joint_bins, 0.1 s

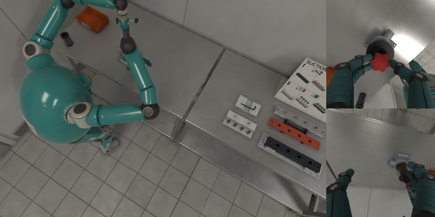R joints 99 65 -41 113 -81 101 130, 448 -139 1156, 28 20 -94, -55 83 1, 122, tips 0 -71 145, 12 68 146, -12 68 146. L joints 126 47 -90 76 -63 92 -73, 527 90 1108, -1 0 -100, -59 -80 0, 36, tips 0 27 145, 12 -26 146, -12 -25 145. Torso joints 458. Base. Camera 98 -716 2088, 27 27 -92, 76 -64 4

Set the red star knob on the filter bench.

128 128 128 128 128 128 128 247 128 128 128 128 128 128 128 128 128 131 127 123 128 131 126 170 42 128 128 128 128 128 128 128 128 128 128 128 128 128
